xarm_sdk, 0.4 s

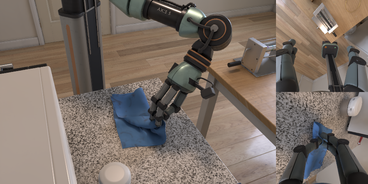R 459 -509 52, -32 -55 -77, -39 -67 63, 0, tips 0 -7 146, 12 4 148, -12 3 148. L 657 237 291, 0 0 -100, 0 -100 0, 126, tips 0 75 145, 12 -74 147, -12 -74 147. Camera 580 -924 474, -31 72 -63, 91 41 2
right.set_servo_cartesian([459.2, -509.2, 51.9, 140.6, 0.2, -30.2])
right.set_gripper_position(0)
right.move_thumb(0.0, -6.7, 146.2)
right.move_index(11.5, 4.3, 147.7)
right.move_middle(-11.5, 3.0, 147.5)
left.set_servo_cartesian([657.1, 237.1, 291.0, -179.9, 0.2, 0.0])
left.set_gripper_position(850)
left.move_thumb(0.0, 75.2, 145.4)
left.move_index(11.5, -74.1, 146.5)
left.move_middle(-11.5, -74.1, 146.5)

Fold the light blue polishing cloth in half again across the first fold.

right.set_servo_cartesian([454.4, -520.7, 56.0, 148.6, 0.0, -15.7])
right.move_thumb(0.0, 6.1, 140.1)
right.move_index(11.5, -7.1, 142.7)
right.move_middle(-11.5, -8.3, 142.0)
left.set_servo_cartesian([656.2, 236.8, 291.3, -179.9, 0.1, 0.0])
